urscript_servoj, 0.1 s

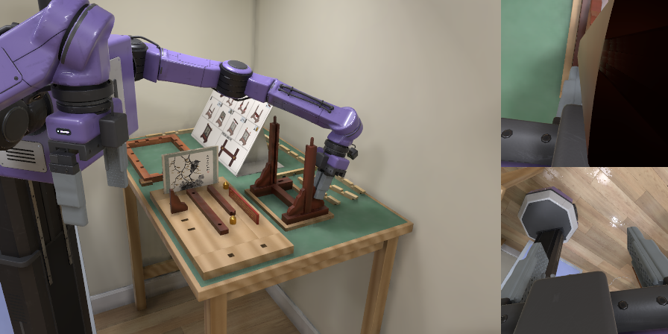R joints 170 90 42 122 -3 -158 105, 349 -383 362, 0 0 -100, 0 -100 0, 94. L joints 78 29 85 39 -39 -106 -97, 599 282 55, -26 -23 -94, -66 75 0, 11. Torso joints 847. Base. Camera 660 -843 653, -20 88 -43, 97 23 3
servoj([2.9697, 1.5760, 0.7261, 2.1358, -0.0507, -2.7627, 1.8409]) # right
rq_move(0) # right
servoj([1.3562, 0.5055, 1.4769, 0.6883, -0.6769, -1.8482, -1.6896]) # left
rq_move(226) # left
set_torso([0.847])
set_base([0.000, 0.000, 0.0000])

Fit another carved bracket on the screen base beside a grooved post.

servoj([2.9690, 1.5733, 0.7250, 2.1347, -0.0556, -2.7563, 1.8351]) # right
servoj([1.3478, 0.4933, 1.4742, 0.6665, -0.6821, -1.8385, -1.7049]) # left
rq_move(255) # left
set_base([0.000, 0.000, -0.0002])
